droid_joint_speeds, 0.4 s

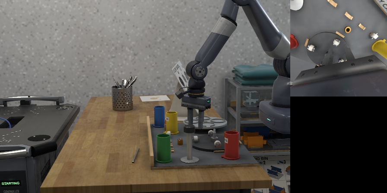R joints -8 44 100 -4 35 -35, 464 50 94, 2 -4 -100, 73 -68 4, 36. Torso joints 520. Base. Camera 752 1704 534, -5 -98 -19, -100 6 -3

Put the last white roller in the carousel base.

[0.16, 0.09, -0.19, -0.04, 0.11, 0.44, 0.67, 0.000, 0.000, 0.000, 0.000]
